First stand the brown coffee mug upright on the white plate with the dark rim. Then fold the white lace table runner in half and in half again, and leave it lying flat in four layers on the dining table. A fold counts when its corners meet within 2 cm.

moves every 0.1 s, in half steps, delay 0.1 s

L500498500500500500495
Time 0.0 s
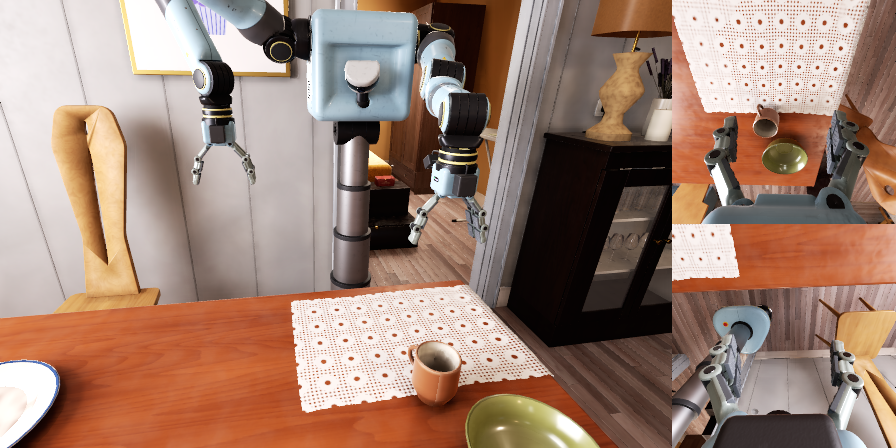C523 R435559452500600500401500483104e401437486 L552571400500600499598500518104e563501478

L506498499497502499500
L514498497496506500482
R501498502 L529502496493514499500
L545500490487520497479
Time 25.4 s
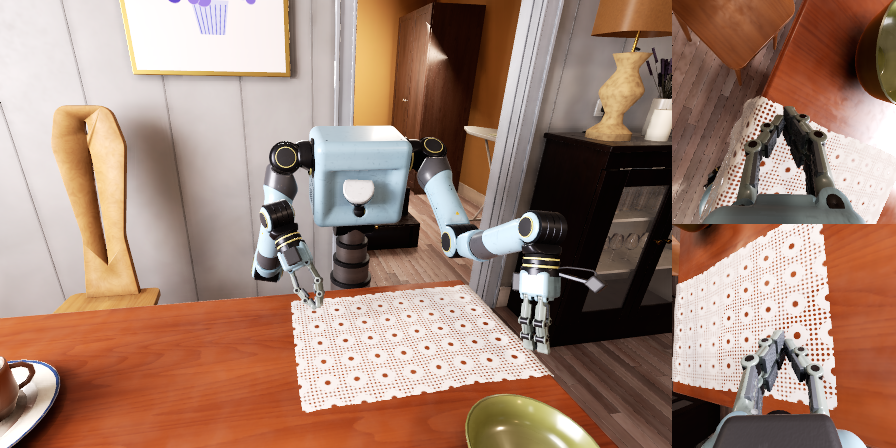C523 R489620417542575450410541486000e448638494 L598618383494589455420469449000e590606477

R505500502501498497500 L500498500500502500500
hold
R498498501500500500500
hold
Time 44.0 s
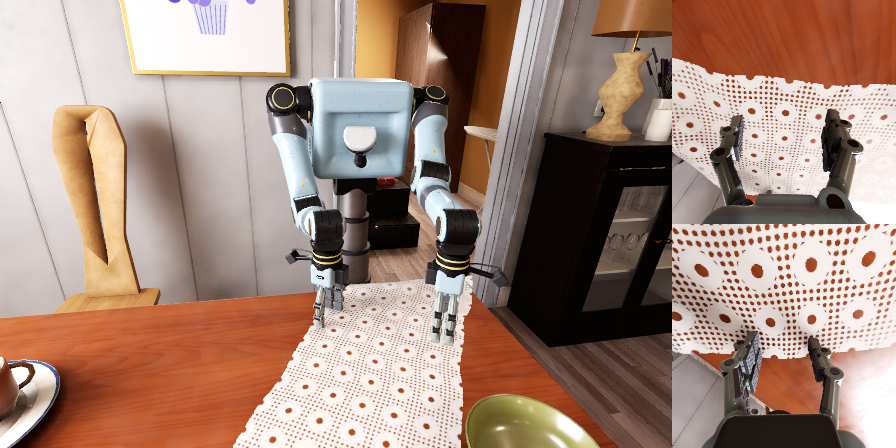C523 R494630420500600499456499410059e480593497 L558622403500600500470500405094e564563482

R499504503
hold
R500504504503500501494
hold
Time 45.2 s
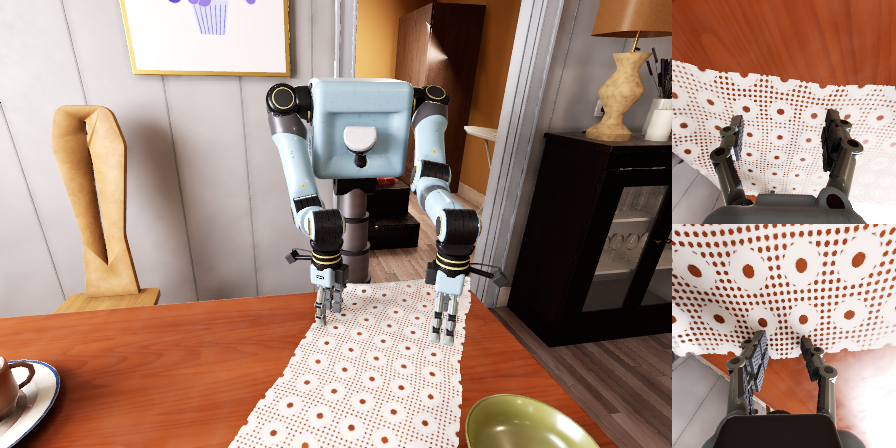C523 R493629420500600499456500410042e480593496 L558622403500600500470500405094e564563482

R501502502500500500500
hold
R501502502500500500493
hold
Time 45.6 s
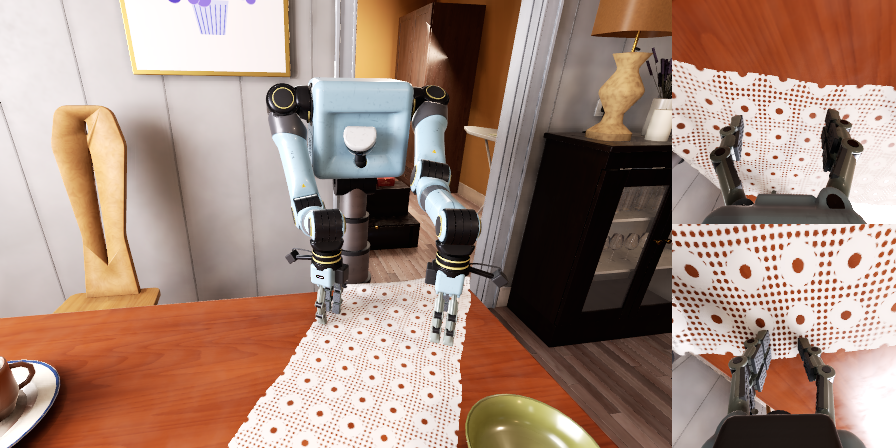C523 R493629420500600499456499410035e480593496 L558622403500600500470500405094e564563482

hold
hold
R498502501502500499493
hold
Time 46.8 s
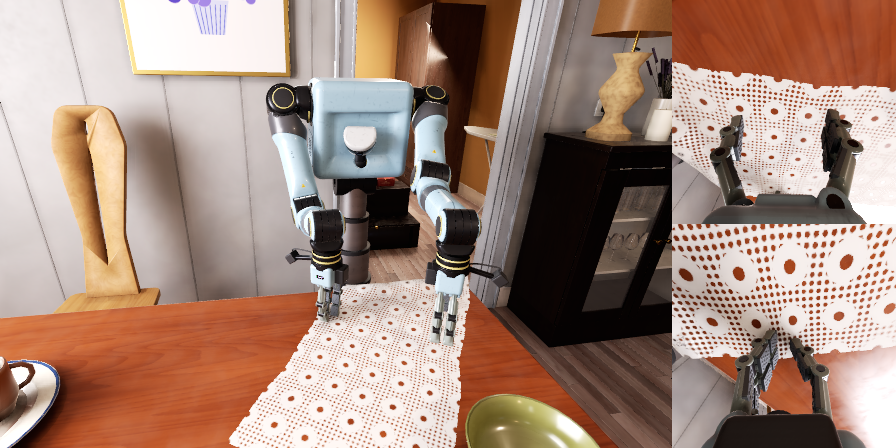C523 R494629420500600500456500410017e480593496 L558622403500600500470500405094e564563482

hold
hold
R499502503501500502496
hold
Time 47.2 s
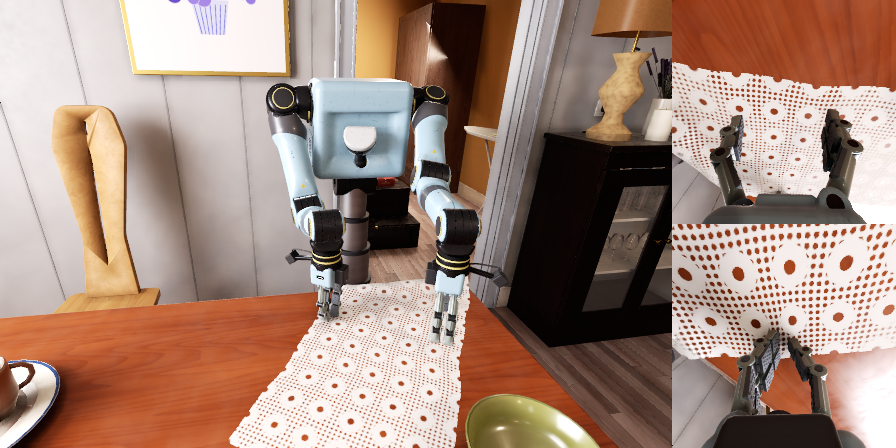C523 R494629420500600500456500410010e480593496 L558622403500600500470500405094e564563482

hold
hold
R500502500500500500495
hold
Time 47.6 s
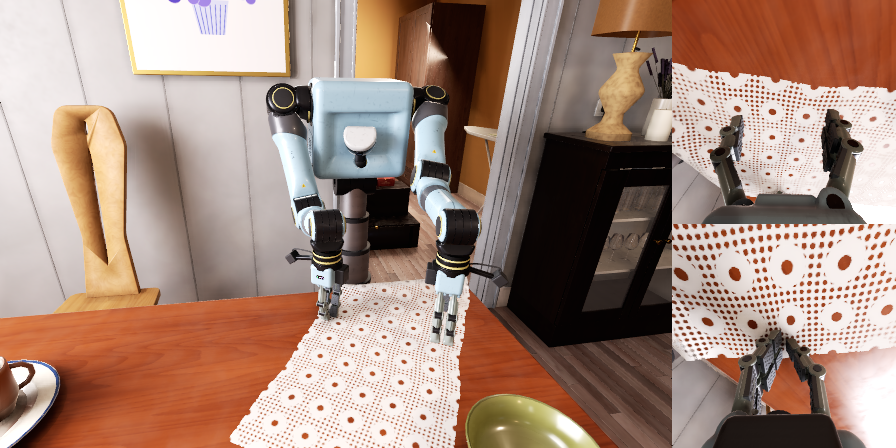C523 R493629420500600500456500410004e480593496 L558622403500600500470500405094e564563482

hold
hold
hold
hold
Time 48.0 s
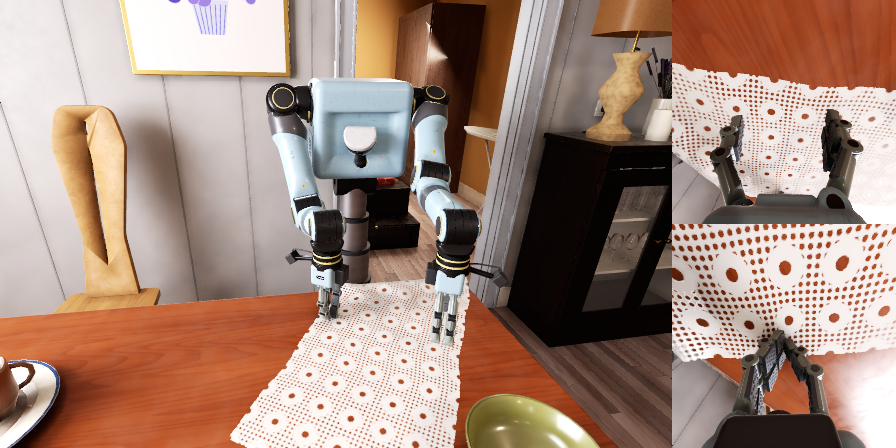C523 R494630420500600500456500410000e480593496 L558622403500600500470500405094e564563482

hold
hold
hold
hold
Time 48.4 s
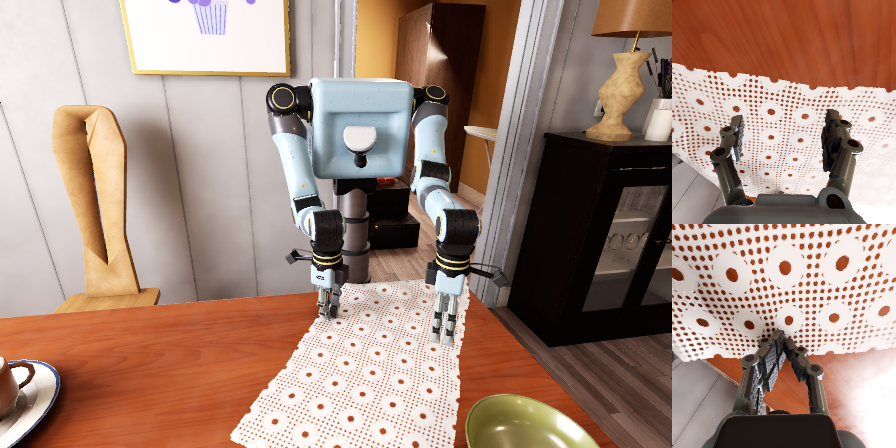C523 R493630420500600500456500410000e480593496 L558622403500600500470500405094e564563482

hold
hold
hold
hold
hold
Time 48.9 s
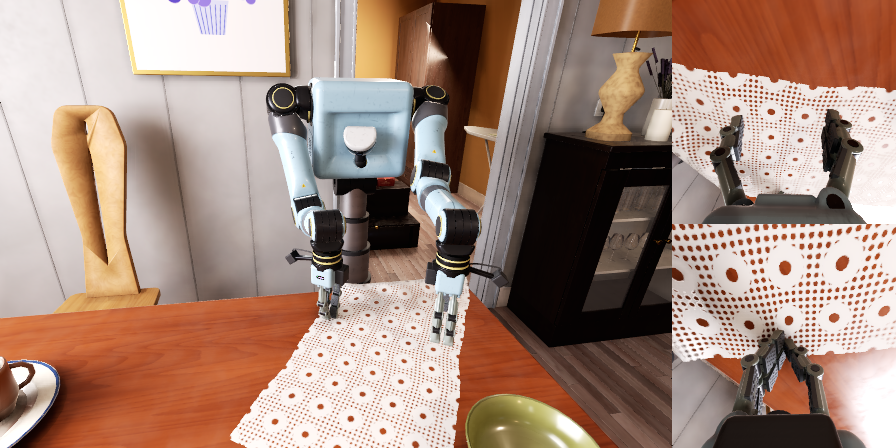C523 R493630420500600500456500410000e480593496 L558622403500600500470500405094e564563482

hold
hold
hold
hold
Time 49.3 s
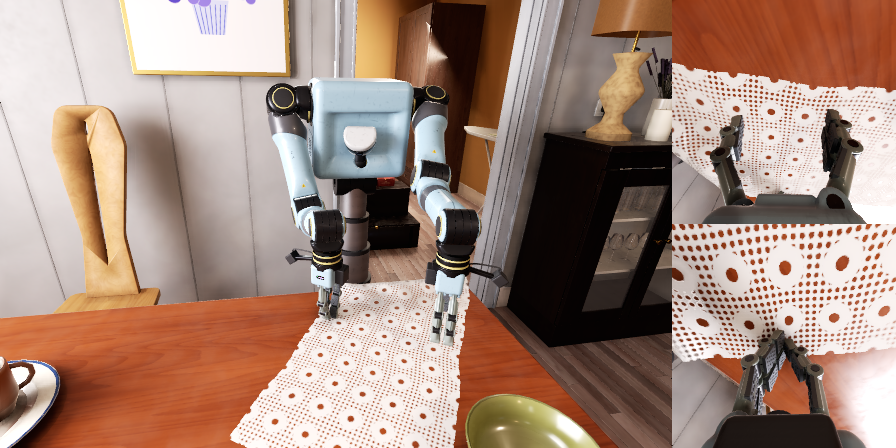C523 R493630420500600500456500410000e480593496 L558622403500600500470500405094e564563482

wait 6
L506506503500504500500
L515518508500508500500
L527534513500512500500
L534542514500516500500
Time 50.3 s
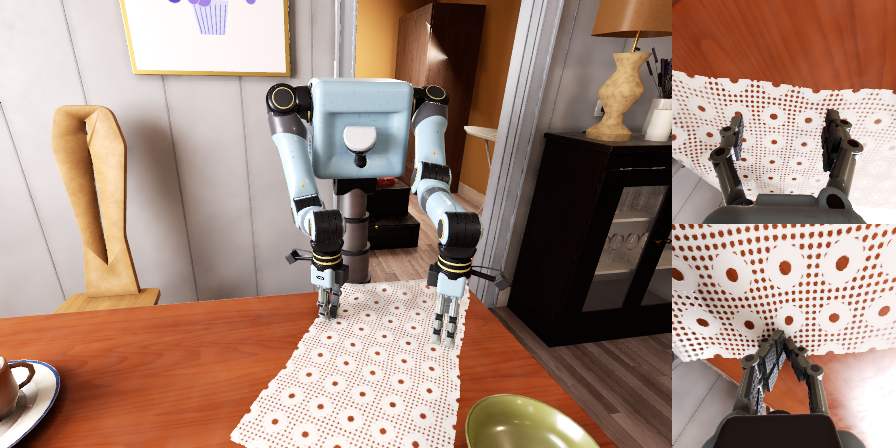C523 R494630420500600500456500410000e480593496 L560624404500600500466500406094e565564483

L523538510
L509526504500504500500
L500514500
L501510502
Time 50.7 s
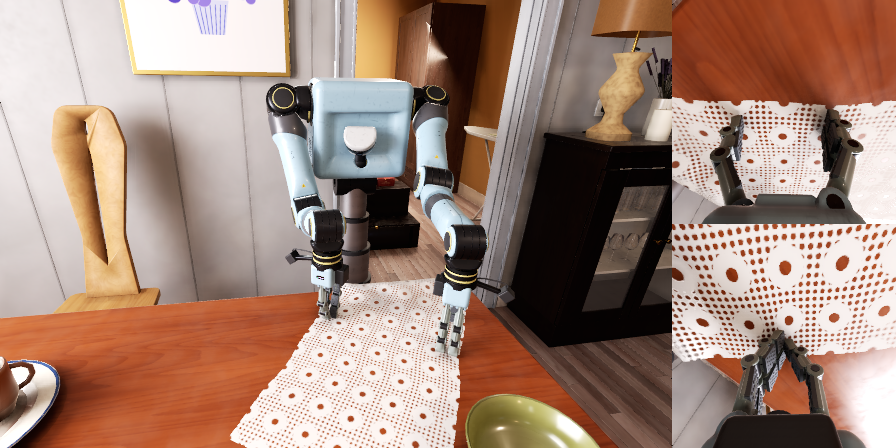C523 R493630420500600500456500410000e480593496 L564631405500600500460500408094e567567485

L501510502
hold
hold
hold
hold
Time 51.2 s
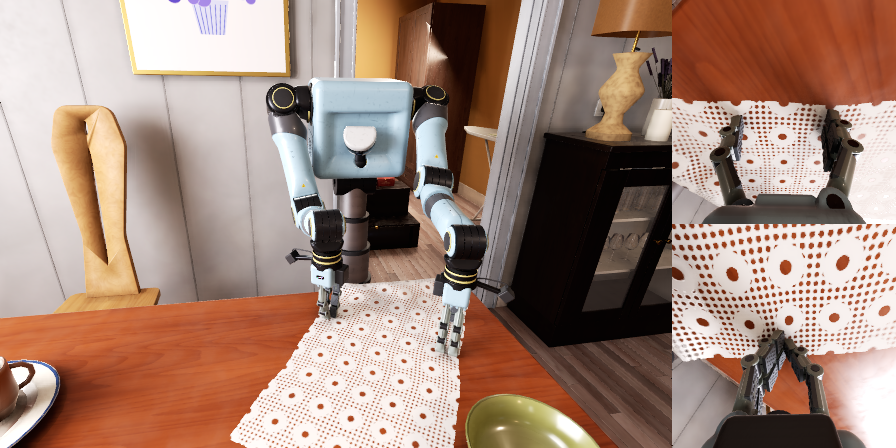C523 R493630421500600500456500410000e480593496 L564631405500600499460499408094e568567485

L501508502502500499491
L501508502502500499490
L499508503502500499490
L500508504502500499490
L500508504502500499490
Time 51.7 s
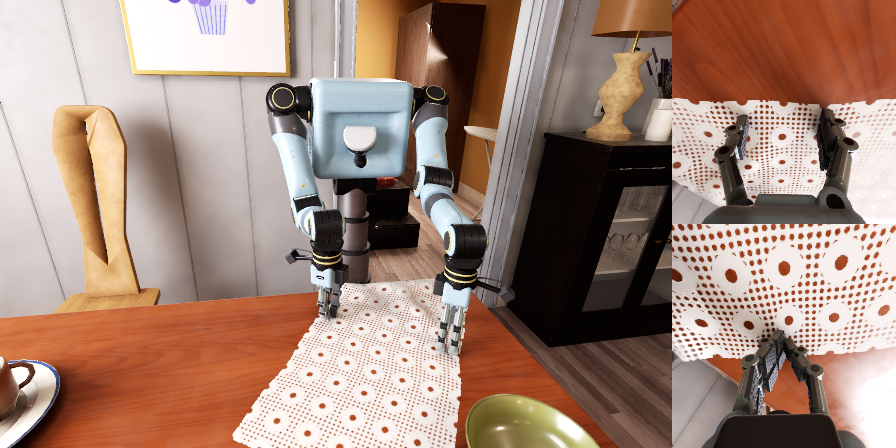C523 R493630420500600500456500410000e480593496 L564630405500600499460499408084e567567484

L500508504503500501490
hold
L502508504502500499490
L502508504502500499490
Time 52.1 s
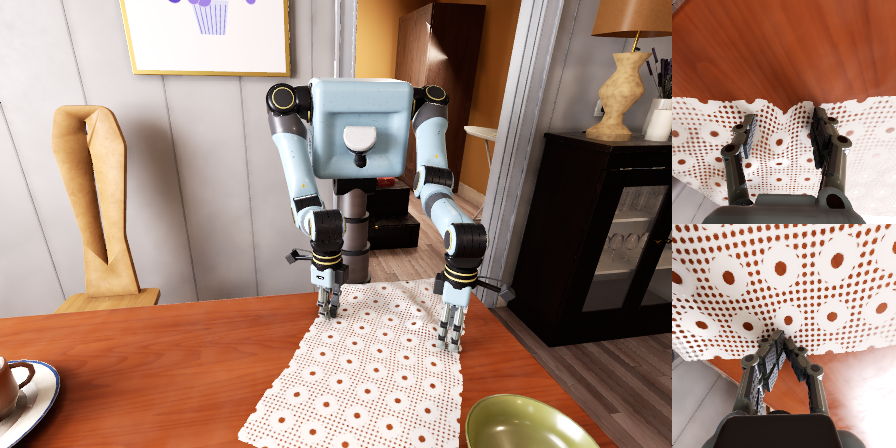C523 R493630420500600500456500410000e480593496 L564630405500600499460499408070e568567484

hold
hold
hold
hold
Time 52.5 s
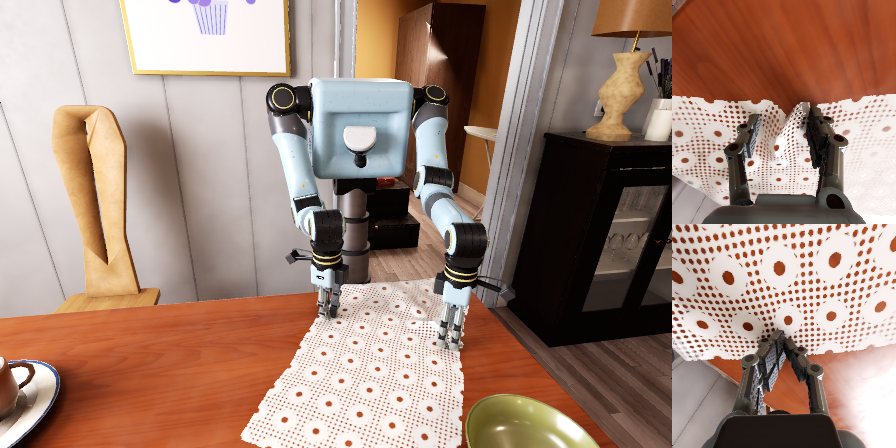C523 R493630420500600500456500410000e480593496 L564630405500600499460499408061e567567484

hold
hold
hold
hold
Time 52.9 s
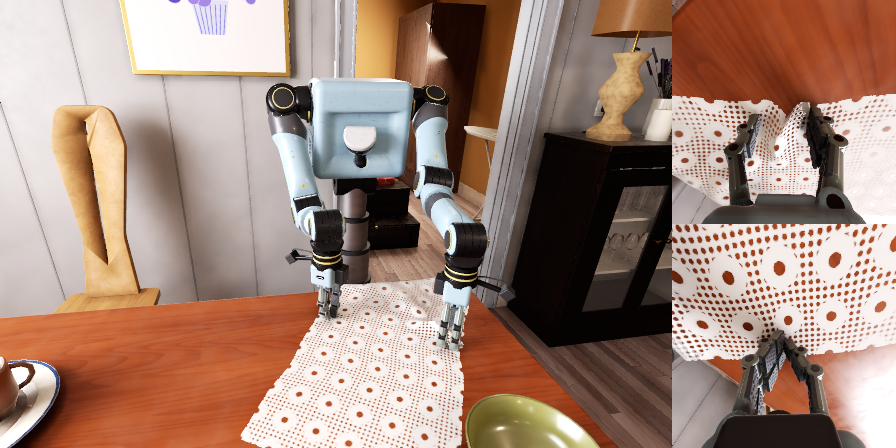C523 R493630420500600500456500410000e480593496 L564630405500600499460499408061e567567484

hold
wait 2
L500508504502500499492
L500506504502500499490
L500506504502500499490
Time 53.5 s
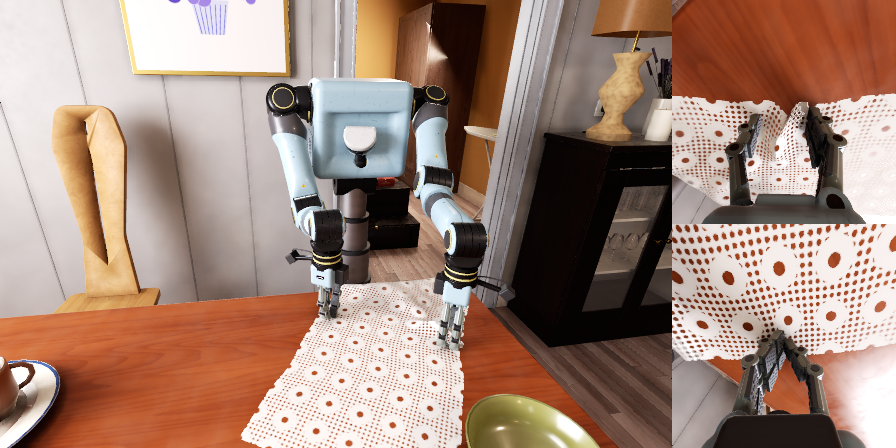C523 R493630420500600500456500410000e480593496 L564630405500600499460499408058e567567485

L502506504502500499493
hold
L502506504502500499490
L502506504502500499490
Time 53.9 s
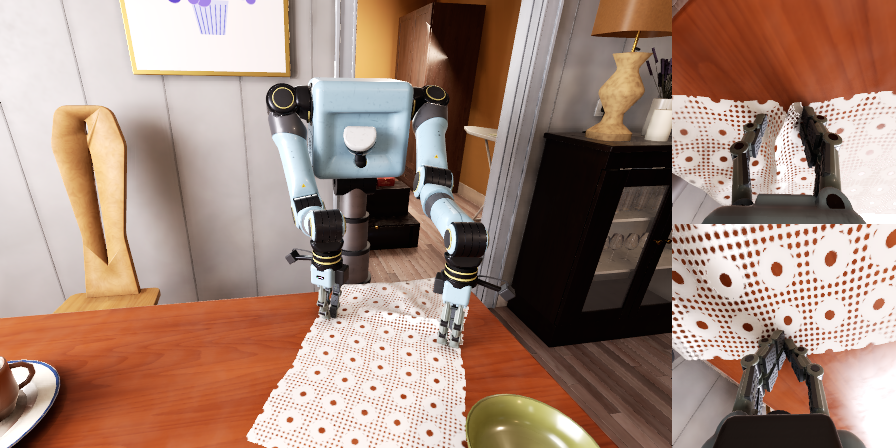C523 R493630420500600500456500410000e480593496 L564629405500600499460500408043e567567485

hold
hold
L500506504502498499492
hold
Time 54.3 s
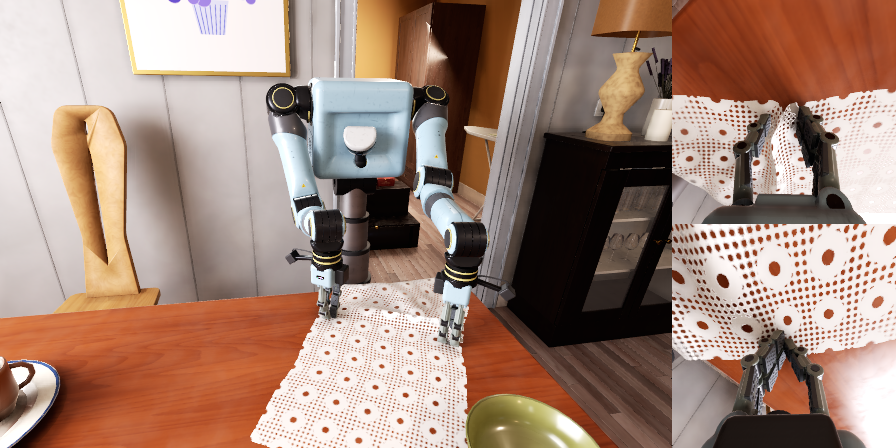C523 R493630420500600500456500410000e480593496 L564629405500600499460500408036e567567485

hold
L501506502
L501506502502500499490
L502506504502500499490
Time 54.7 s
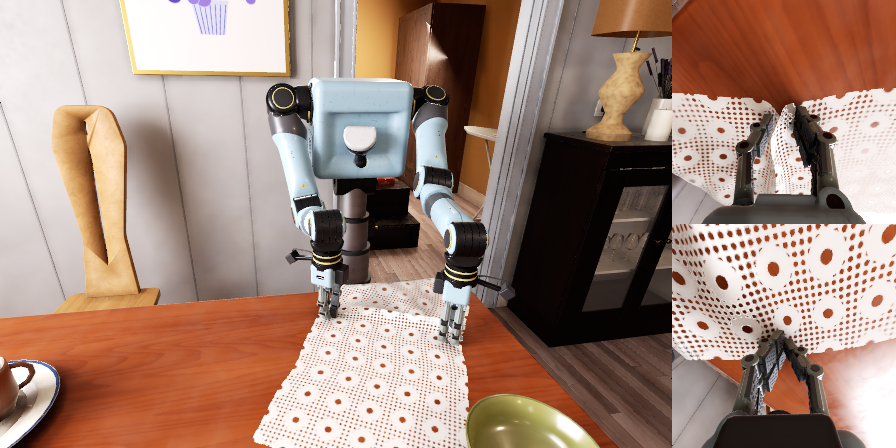C523 R493630420500600500456500410000e480593496 L564629405500600500460500408027e567567485

hold
hold
L501506502500500500492
hold
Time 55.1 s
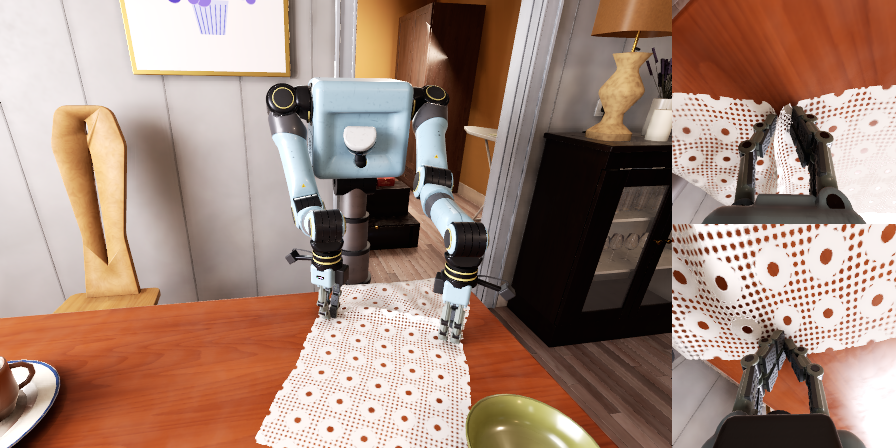C523 R493630420500600500456500410000e480593496 L564629405500600500460500408017e567567485

hold
L499506503
L499506503502500499494
hold
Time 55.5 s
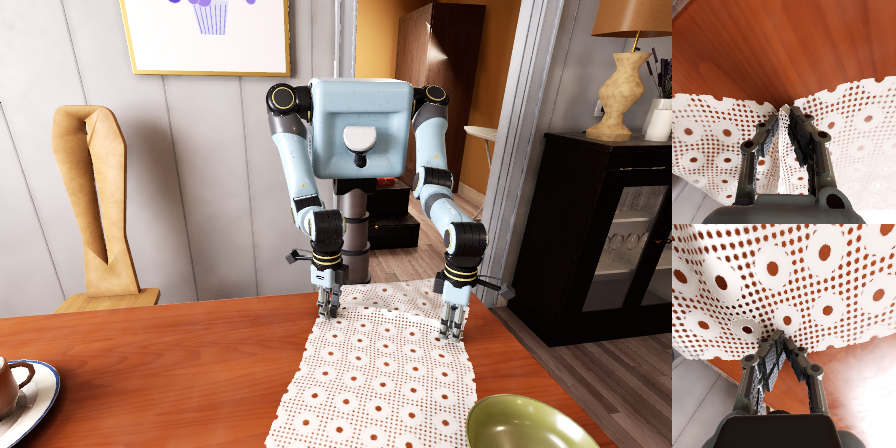C523 R493630420500600500456500410000e480593496 L564629405500600499460499408011e567568485

hold
hold
hold
L502508504
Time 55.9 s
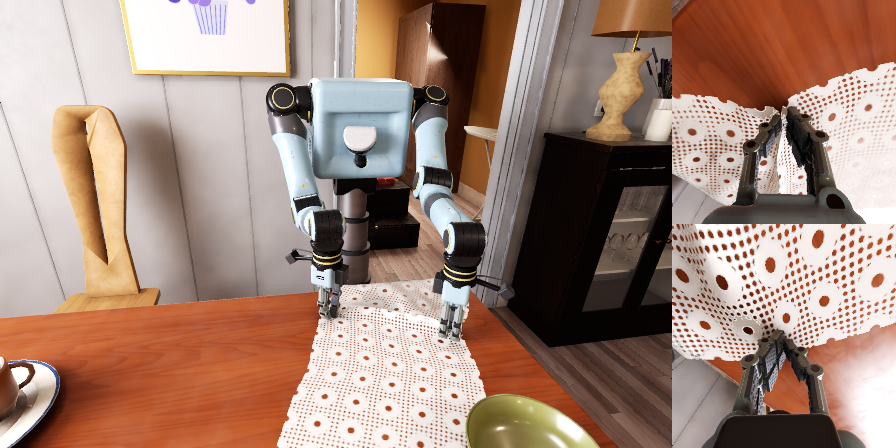C523 R494630420500600500456500410000e480593496 L564629405501600499460500408004e567567485

hold
hold
hold
hold
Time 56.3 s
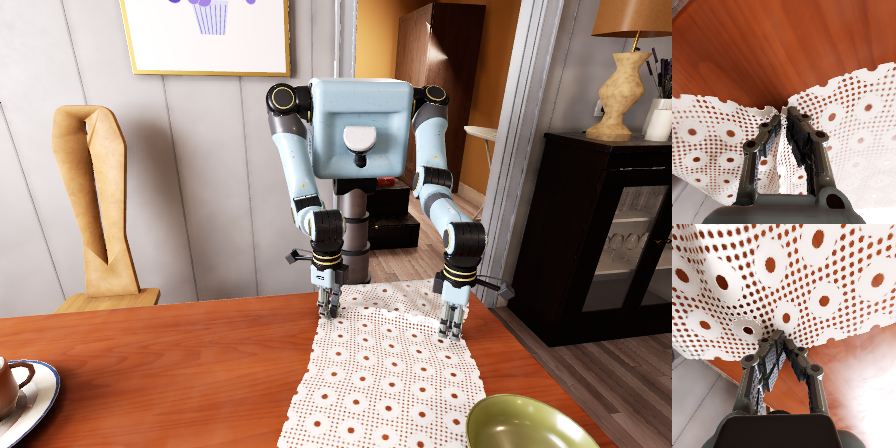C523 R494630420500600500456500410000e480593496 L564629405501600499460500409004e567567485

hold
hold
hold
hold
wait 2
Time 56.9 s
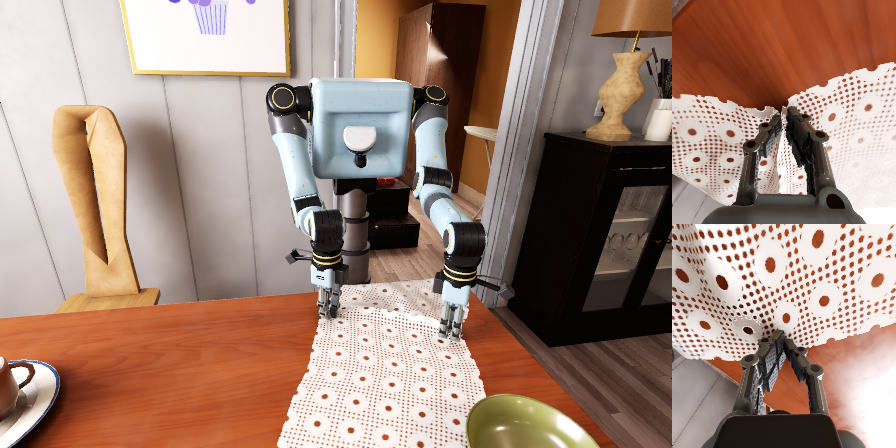C523 R494630420500600500456500410000e480593496 L564629405501600499460500409004e567567485

hold
hold
hold
hold
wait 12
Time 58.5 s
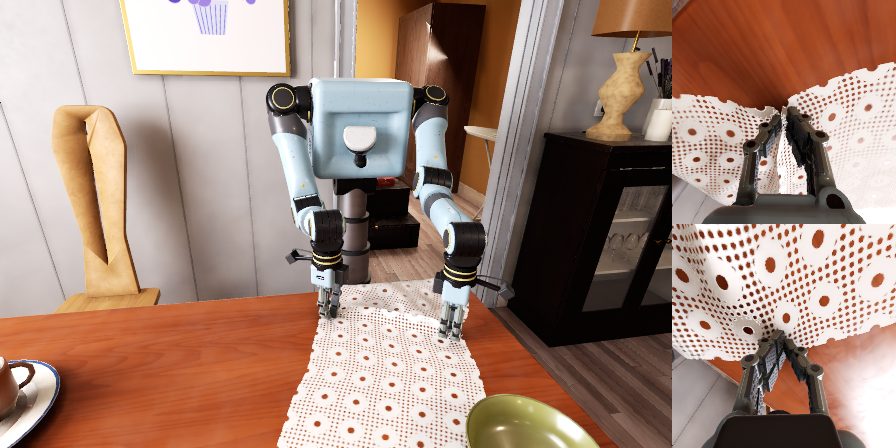C523 R494630420500600500456500410000e480593496 L564629405501600499460500409004e567567485

hold
hold
hold
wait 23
R500504500 L502500504
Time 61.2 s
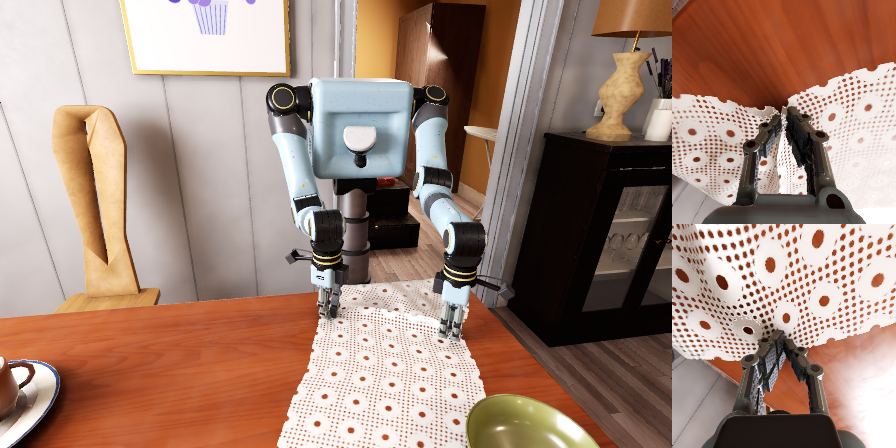C523 R494630420500600500456500410000e480593496 L564629405501600499460500409004e567567485

R500506500 L501496502
R495506496 L497494499501498502500
R489506488500498500500 L493494495500496500500
R480506474500494500500 L486496489500492500500
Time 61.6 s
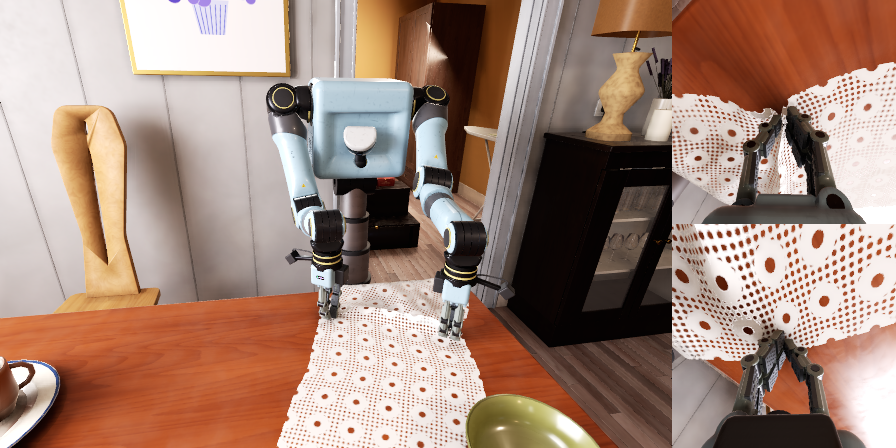C523 R493630420500600500457500410000e480593496 L564629405500600500460500408004e567567485

R473506465500492500500 L478496484500490500500
R471506461500490500500 L476494483500492500500
R474506464500492500500 L477494487500492500500
R479508473498494501500 L485496492500494500500
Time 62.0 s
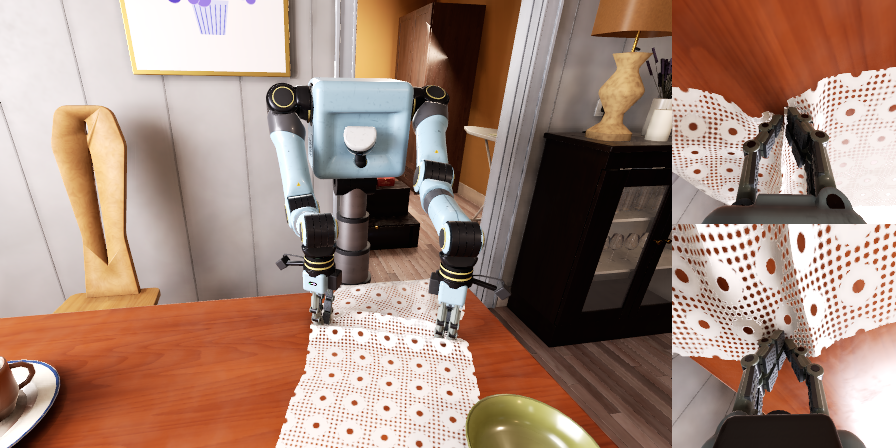C523 R489630414500600501461501408000e475591490 L560628403500600500465500406003e566562482

R487508484498496501500 L490498494
R492508493 L496498497500498500500
L499498498
hold
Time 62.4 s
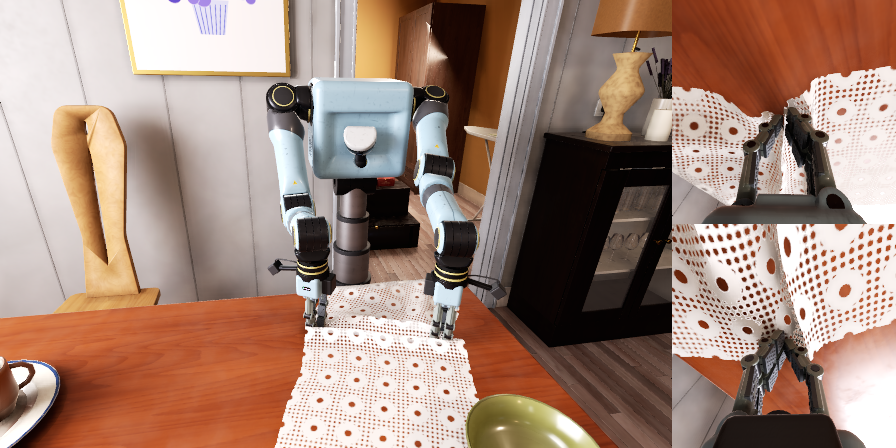C523 R486629410500600500464500407000e473589486 L558627401500600500468500405003e565558480

hold
hold
hold
hold
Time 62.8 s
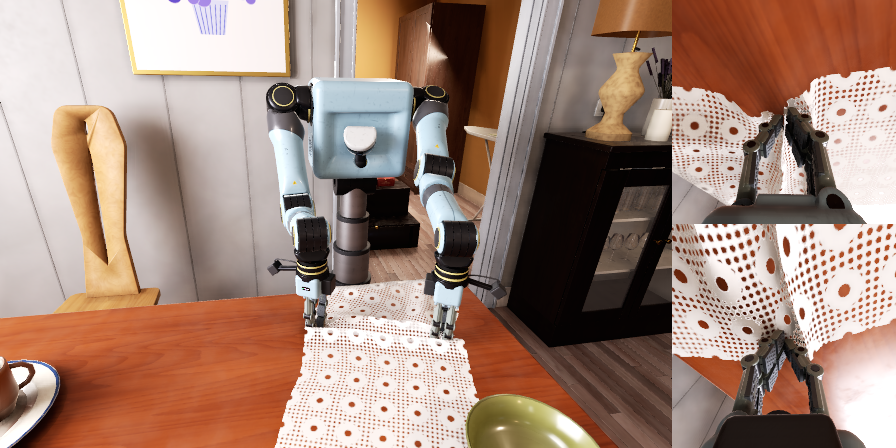C523 R486629410500600500464500407000e473589486 L558627401500600500468500405003e566558480

hold
hold
hold
R498494501
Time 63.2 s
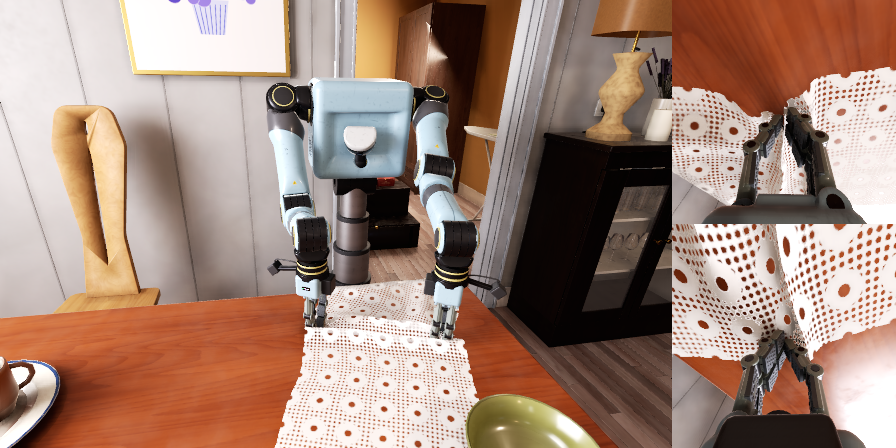C523 R486629410500600500464500407000e473589487 L558627401500600500468500405003e566558480

R498482501500500500507
R501480502
R504488507500498500515
R506492515500496500500
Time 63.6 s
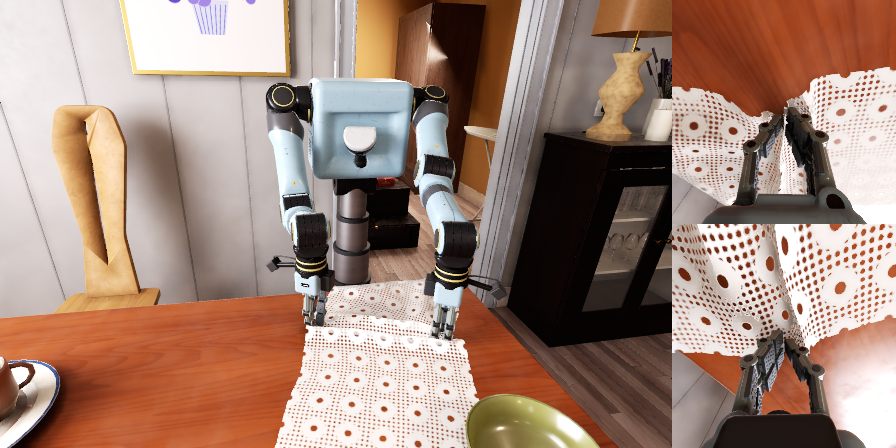C523 R486627410500600500464500407004e473589486 L558627401500600500468500405003e566558480

R506490520500496500517
R507488523500496500500
R509486522500496500518
R509488522500496500500
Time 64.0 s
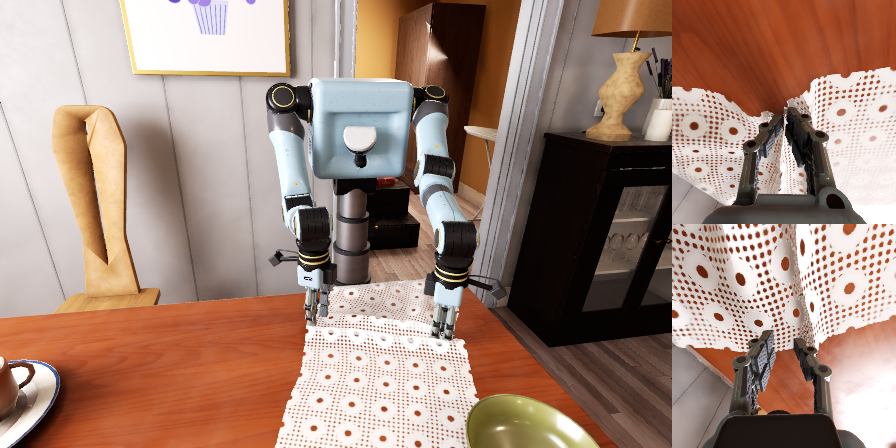C523 R487625413500600500467500406027e474590489 L558627401500600500468500405003e566558480

R507488523500496500540
R507492521500496500538
R507498519500498500540
R506500512500500500537
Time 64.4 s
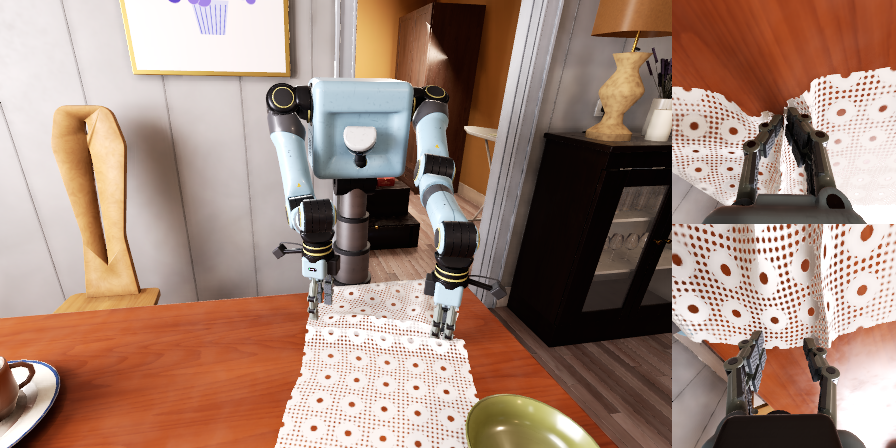C523 R489623418500600499470500405057e477592493 L558627401500600500468500405003e566558480

R504500507
R500500504
hold
hold
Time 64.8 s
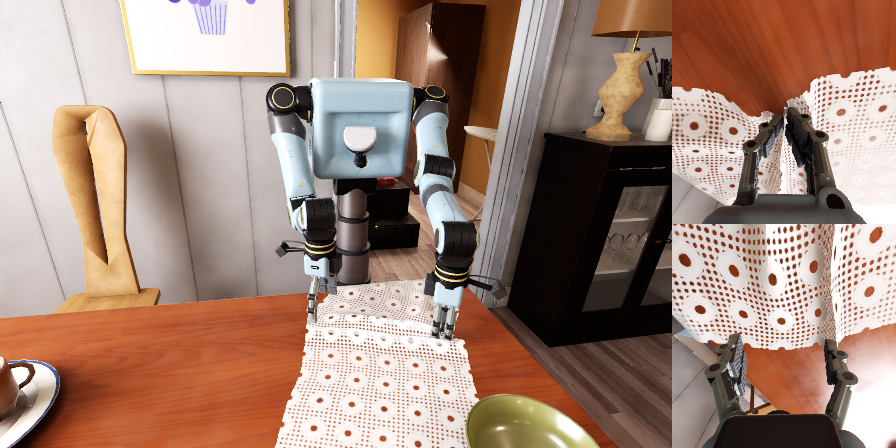C523 R490623420500600499470499405094e478593494 L558627401500600500468500405003e566558480

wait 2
R505508502501496502494
R513518503501494502493
R514528502500494500500
R509530500498496501500
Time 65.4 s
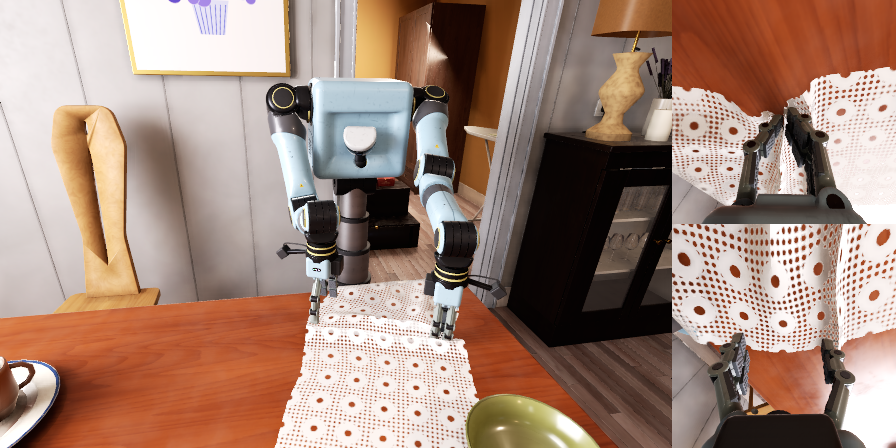C523 R491625420499600500472500404087e479593495 L558627401500600500468500405003e566558480

R504528500
R503520501500498500500
R501514502
R501512502500500500505
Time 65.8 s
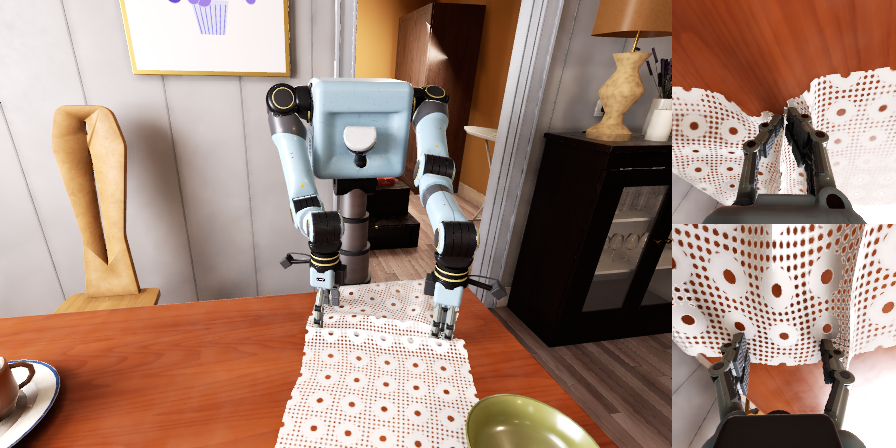C523 R492630420499600499474499404087e479593496 L558627401500600500468500405003e566558480

hold
hold
R499508503502500499496
hold
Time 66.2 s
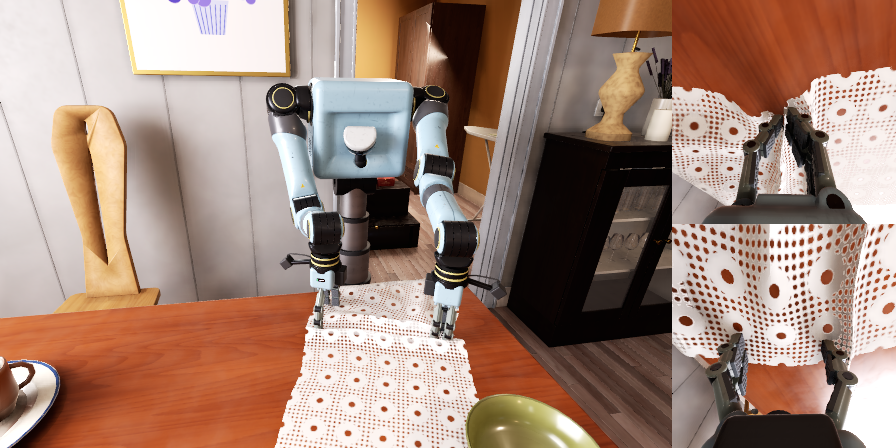C523 R492631420499600499474499404091e479594496 L558627401500600500468500405003e566558480

hold
hold
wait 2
R499510503
R499510503501500502492
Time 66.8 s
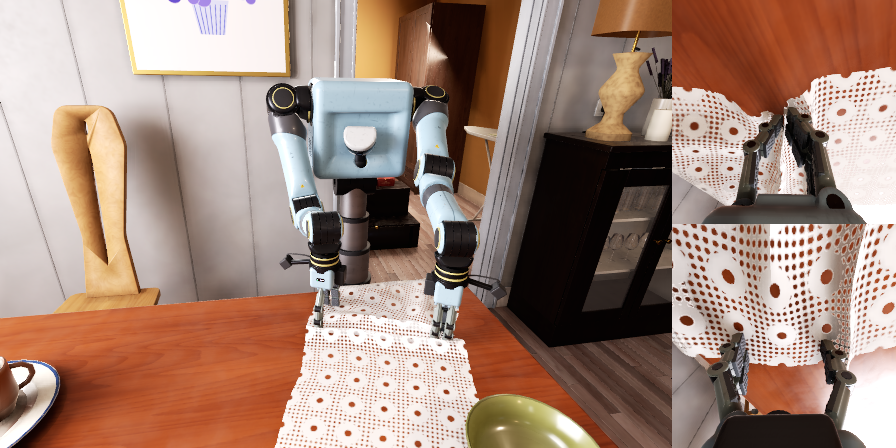C523 R492631420499600499474499404089e479594496 L558627401500600500469500405003e566558480

hold
R499508503502500499490
R499510503502500499490
R498510501501500502490
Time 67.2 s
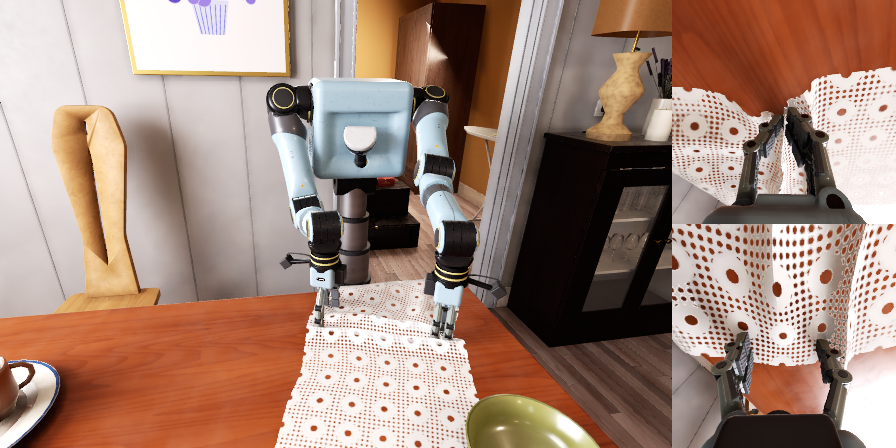C523 R492630420500600499474499403079e479593496 L558627401500600500468500405003e566558480

R499508503
R498508501501500502490
R498508501500500500490
hold
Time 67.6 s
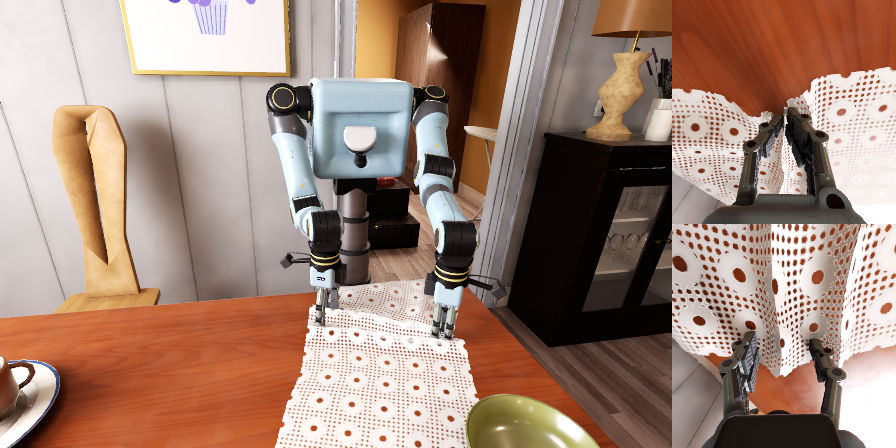C523 R492630420499600499474499403066e479593496 L558627401500600500468500405003e566558480

hold
R499510503501500502494
hold
R499510503
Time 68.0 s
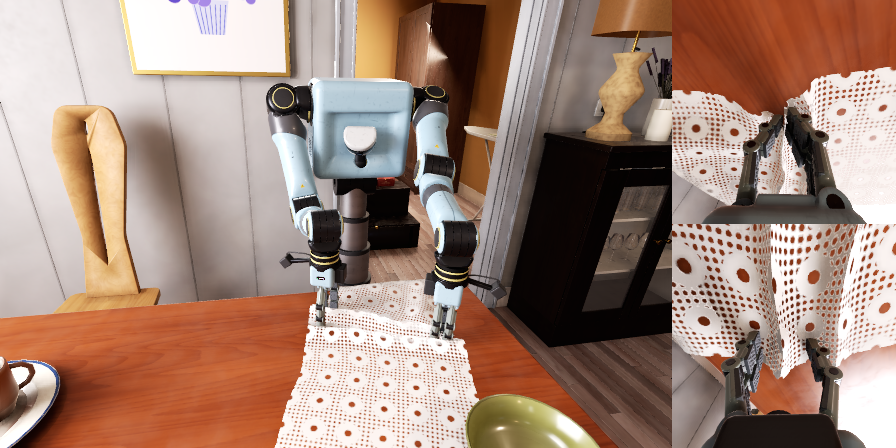C523 R492630420500600499474499403057e479593496 L558627401500600500468500405003e566558480

hold
hold
hold
hold
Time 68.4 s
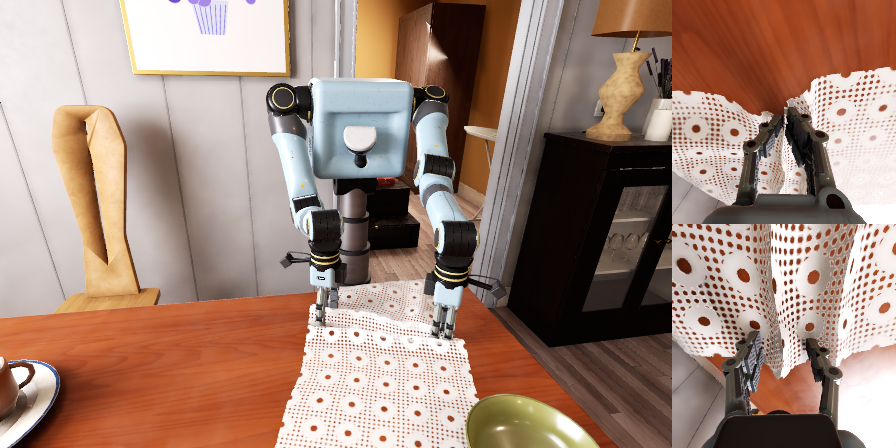C523 R492630420499600499474498403057e479593496 L558627401500600500468500405003e566558480

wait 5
R499508503503500501490
R499508503503500501490
R499506503503500501490
R498508505503500501490
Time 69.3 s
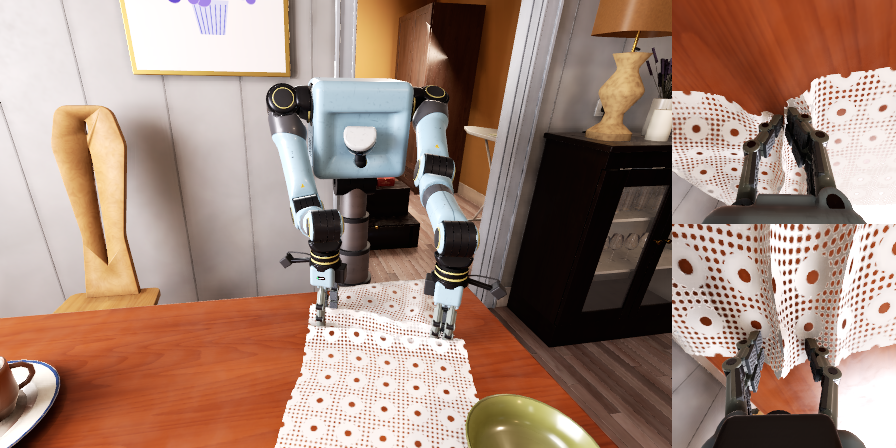C523 R492629420499600499474499403051e479593496 L558627401500600500468500405003e566558480

hold
R500508504
hold
R500508504503500501490
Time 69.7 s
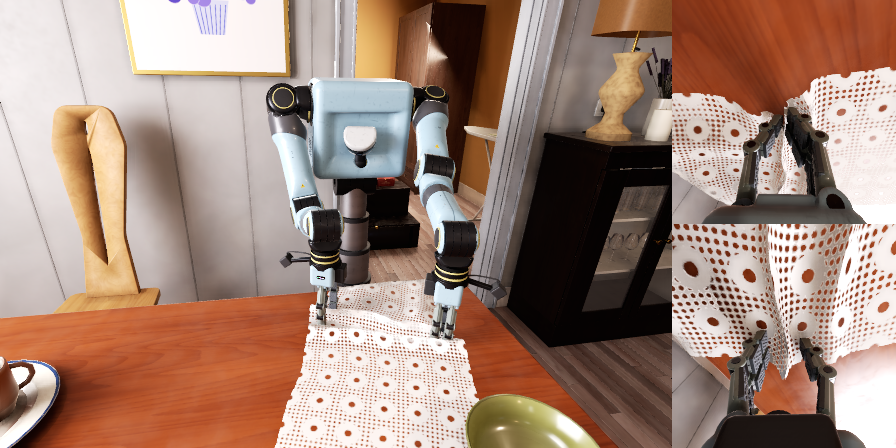C523 R492629420499600499474498403041e479593496 L558627401500600500468500405003e566558480

R499508503503500501490
R499508503
hold
R499508503502500499490
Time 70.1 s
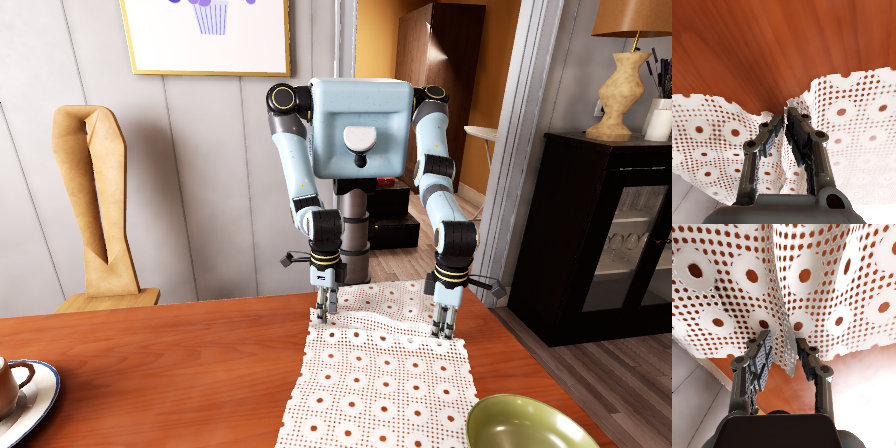C523 R492629420499600499474499403032e480593496 L558627401500600500468500405003e566558480

R499508503502500499490
hold
hold
R500508504503500501492
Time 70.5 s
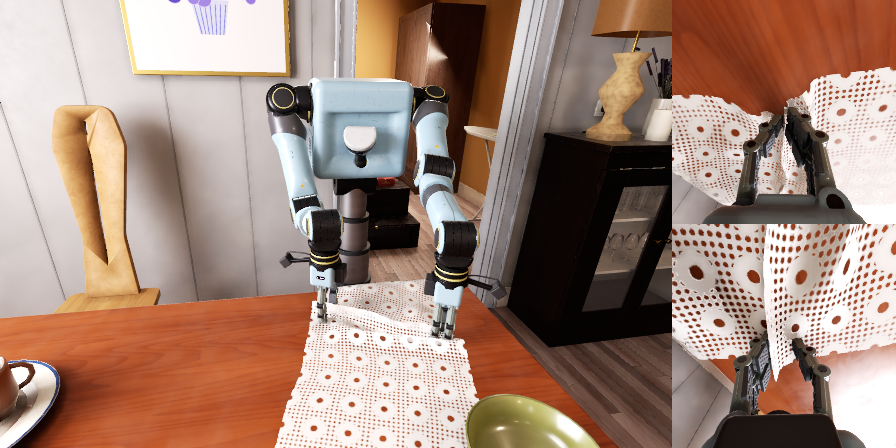C523 R492629420500600499474499403023e479593496 L558627401500600500468500405003e566558480

hold
hold
hold
R497508504501500502492
